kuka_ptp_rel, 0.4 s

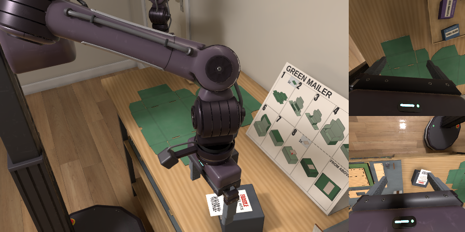R joints 15 114 -44 83 -67 31 71, 281 -652 314, -1 8 -100, -8 99 8, 110. L joints 69 41 -86 84 -80 -16 22, 497 219 153, 0 4 -100, 94 -33 -1, 110. Torso joints 929. Base. Camera 67 -1075 860, 27 76 -59, 92 -38 -6

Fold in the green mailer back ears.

R: PTP_REL {A1 9.70, A2 -13.49, A3 -7.59, A4 0.42, A5 -2.15, A6 -8.80, A7 -8.36}
L: PTP_REL {A1 -0.02, A2 0.08, A3 0.02, A4 0.08, A5 0.00, A6 0.01, A7 -0.01}
